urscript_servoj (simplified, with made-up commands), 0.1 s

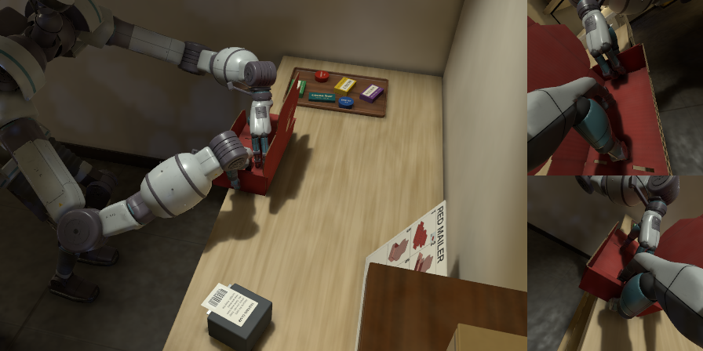R joints 81 31 -34 94 78 -90 -42, 755 -112 832, 1 1 -100, 11 99 1, 5, tips 22 45 152, 30 69 153, 6 71 152. L joints 85 32 -45 96 73 -77 -24, 774 59 822, 2 0 -100, -35 94 -1, 100, tips 21 2 154, 30 -118 155, 5 -118 154. Torso joints 332. Base. Camera 1090 -1297 1979, -16 72 -67, 97 23 2
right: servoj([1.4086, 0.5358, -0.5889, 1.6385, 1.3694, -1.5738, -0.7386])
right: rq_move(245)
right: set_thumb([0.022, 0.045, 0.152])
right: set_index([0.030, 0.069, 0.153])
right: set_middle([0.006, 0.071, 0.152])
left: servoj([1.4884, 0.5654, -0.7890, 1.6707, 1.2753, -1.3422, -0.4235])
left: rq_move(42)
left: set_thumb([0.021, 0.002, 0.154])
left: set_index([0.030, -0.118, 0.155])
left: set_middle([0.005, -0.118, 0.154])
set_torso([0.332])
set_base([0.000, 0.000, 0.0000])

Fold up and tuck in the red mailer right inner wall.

right: servoj([1.3819, 0.5311, -0.5562, 1.6235, 1.4107, -1.5415, -0.7728])
right: rq_move(255)
right: set_thumb([0.024, 0.065, 0.145])
right: set_index([0.030, 0.061, 0.150])
right: set_middle([0.006, 0.069, 0.151])
left: servoj([1.4734, 0.5615, -0.7963, 1.6528, 1.2731, -1.3321, -0.4338])
left: rq_move(32)
left: set_thumb([0.025, 0.002, 0.154])
left: set_middle([0.005, -0.127, 0.155])
set_base([0.000, 0.000, 0.0003])
